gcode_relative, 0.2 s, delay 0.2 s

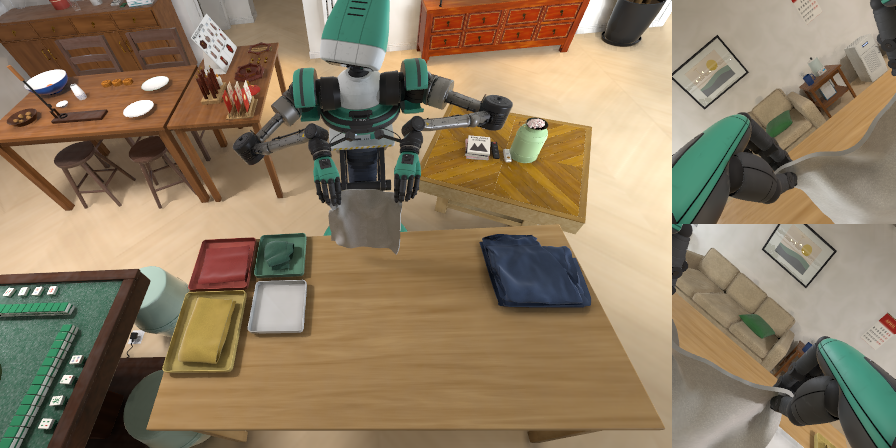R 518 -90 350, 43 10 -90, 88 19 44, 0, tips 15 37 125, 20 51 126, 4 49 127, -12 47 122, -28 49 110. L 515 100 345, 42 -12 -90, -88 18 -43, 0, tips 14 -37 125, 18 -53 126, 4 -50 126, -12 -47 122, -28 -49 109. Base. Camera 1199 -14 1108, -61 -8 -79, -1 100 -9

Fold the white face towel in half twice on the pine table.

T2 G91 G1 X-0.6 Y0.3 Z0.3
